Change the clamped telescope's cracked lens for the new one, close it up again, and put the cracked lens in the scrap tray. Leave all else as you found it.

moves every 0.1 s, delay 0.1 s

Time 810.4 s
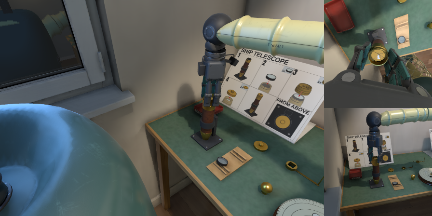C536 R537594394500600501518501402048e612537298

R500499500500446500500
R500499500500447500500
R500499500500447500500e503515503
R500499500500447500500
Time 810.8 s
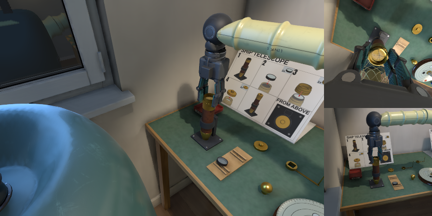C536 R537594394500600500577500436048e613542299

R500498500500450500500
R500499500500466500500
R500499500500486500500
hold
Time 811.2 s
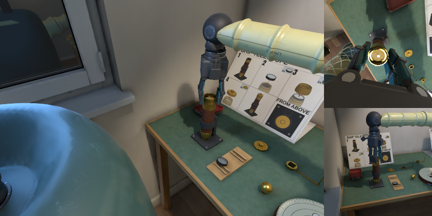C536 R537594394500600500600500491048e614547300

hold
R500499500500500500515
hold
hold
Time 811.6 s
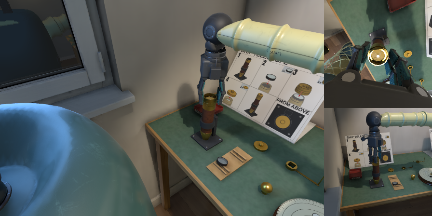C536 R538593394500600500600500492063e614547300

hold
R500500500500508500500
R500500500500528500500e500496498
R499499500500545500500
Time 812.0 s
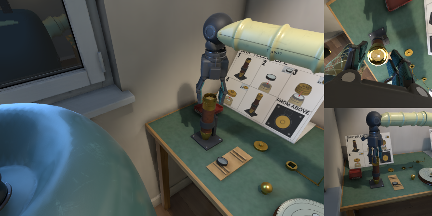C536 R538594394500600500596500473063e614546300

R499500500500551500500
R499500500500552500500e498487497
R500500499499552500500
R500499500499553500500
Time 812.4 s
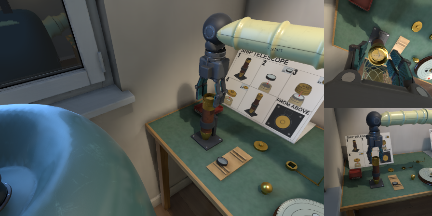C536 R538594394500600500551500414063e613540299

R500499500500553500500e497486497
R499500500500552500500
R500500500500552500500
R500500500500552500500
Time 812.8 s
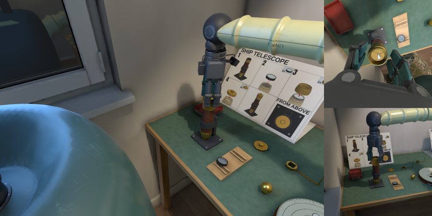C536 R538594394500600500475500403063e611533297

R499499500500552500500e496485497
R500499500499552500500
R500500500499552500500
R500500500500552500500e494483496
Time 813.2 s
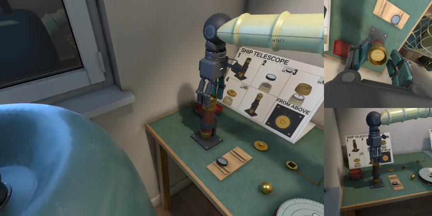C536 R538594394500600500414500449063e609526296

R499499500500552500500
R500500500500552500500
R500500500499553499500e491481498
R499499500499552499500
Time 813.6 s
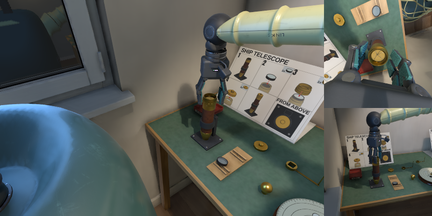C536 R537594394500600500403500525063e605518295

R500499500500552500500
R500500500500552500500
R500500500500552500500
R500499501499552500500e487479498
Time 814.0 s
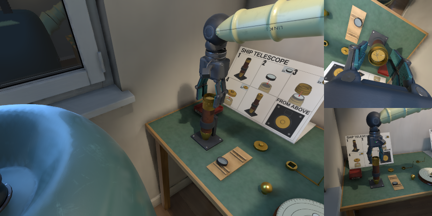C536 R538594394500600500449500586063e600508294

R499499500499552500500
R499500500500546499500
R500500500500532499500
R500499500500517500500
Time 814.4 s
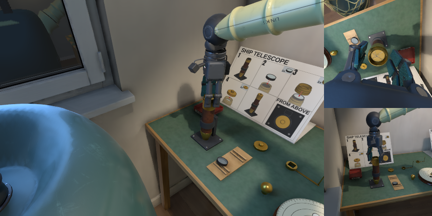C536 R537594394500600500511500599063e594500293

R500500500500507500500
hold
hold
R500499500500499500460
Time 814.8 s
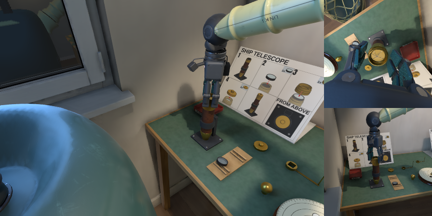C536 R537594394500600500518500598063e593499293

R500500500500499500460
R500500500500500500460
R499500500500500500490
R499500500500492500490
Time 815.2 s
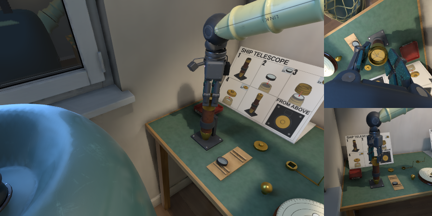C536 R538594394500600500517500599048e593499293

R499500500500471500490e513517502
R500500500500454500500
R500500500500447501500
R500500500500446501500
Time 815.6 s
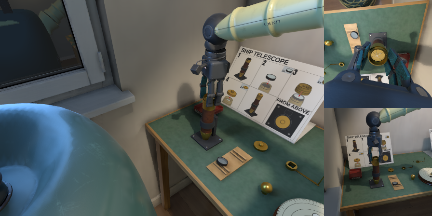C536 R538594394501600500461500592048e599507294

R499500500500446501500
R499500500500446501500
R500499499501447501500e514525501
R500499499501447501500
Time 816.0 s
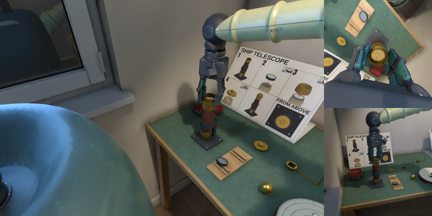C536 R538594394501600500407501536048e604516295

R500499499500446501500
R500499499500447501500
R500499500500447501500e510523502
R500499500500446501500
